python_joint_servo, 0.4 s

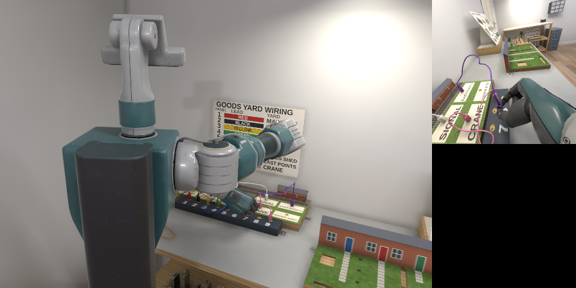R joints 91 37 -127 107 -119 108 41, 486 -290 86, 55 -44 -71, -63 -78 0, 1, tips 16 35 124, 17 56 125, 7 45 63, -10 43 56, -22 42 51. Torso joints 728. Camera -616 -199 675, 95 4 -30, 5 -100 2
arm.servo_j([1.587, 0.647, -2.216, 1.871, -2.084, 1.889, 0.717])
arm.gripper.move(0.001)
arm.move_thumb(0.016, 0.035, 0.124)
arm.move_index(0.017, 0.056, 0.125)
arm.move_middle(0.007, 0.045, 0.063)
arm.move_ring(-0.010, 0.043, 0.056)
arm.move_little(-0.022, 0.042, 0.051)
torso.move(0.728)

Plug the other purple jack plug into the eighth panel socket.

arm.servo_j([1.570, 0.641, -2.220, 1.855, -2.094, 1.877, 0.721])
arm.gripper.move(0.000)
arm.move_thumb(0.017, 0.046, 0.121)
arm.move_index(0.018, 0.045, 0.121)
arm.move_middle(0.007, 0.045, 0.062)
arm.move_ring(-0.010, 0.043, 0.055)
arm.move_little(-0.021, 0.041, 0.051)
